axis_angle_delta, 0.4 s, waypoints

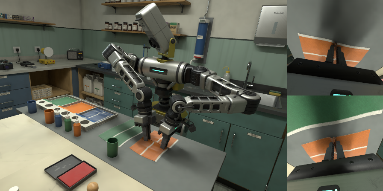R 381 123 15, 1 18 -98, -100 3 0, 10. L 385 216 15, 0 -17 -98, 100 -3 1, 10. Base. Camera 1024 499 466, -80 -51 -31, -56 83 7

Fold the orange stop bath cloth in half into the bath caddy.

right position: 0.1 -0.1 -0.3; rotation: -0.64 -0.37 0.67 0.7; gripper: 0.7
left position: 0.0 0.1 -0.2; rotation: -0.27 0.55 0.79 0.8; gripper: 0.7
base: 0.0 0.0 0.0
